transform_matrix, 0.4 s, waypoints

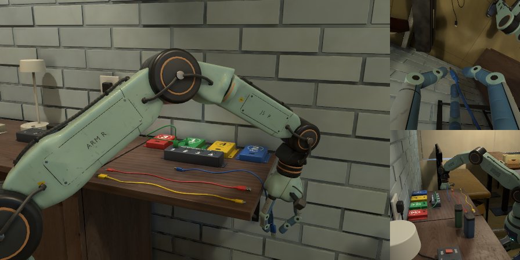R 389 -434 698, 1 17 -99, 13 98 17, 32, tips 0 -24 148, 21 12 146, -20 12 147. Base. Camera -418 -411 1159, 94 22 -26, 23 -97 1
matrix: -0.992 0.126 0.011 0.389 0.126 0.978 0.165 -0.434 0.010 0.166 -0.986 0.698; gripper: 0.032; thumb: 0.000 -0.024 0.148; index: 0.021 0.012 0.146; middle: -0.020 0.012 0.147
base: 0.000 0.000 0.000

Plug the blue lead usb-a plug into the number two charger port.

matrix: -0.992 0.126 0.011 0.389 0.126 0.979 0.163 -0.434 0.010 0.163 -0.987 0.698; gripper: 0.023; thumb: 0.000 -0.016 0.147; index: 0.018 0.010 0.148; middle: -0.018 0.010 0.147
